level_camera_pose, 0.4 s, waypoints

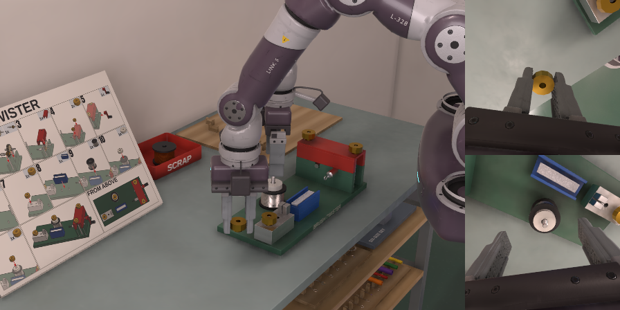R 96 673 1415, 0 100 0, 2 0 -100, 94. L 20 683 1169, 0 100 -1, 100 0 5, 28. Base. Camera 790, 1 43 90, 100 -2 0
R524668604500600500502500400094 L505671542500600499600500505028 B500500500

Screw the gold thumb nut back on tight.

R531657618500600500488500401094 L505671542500600499600500505019
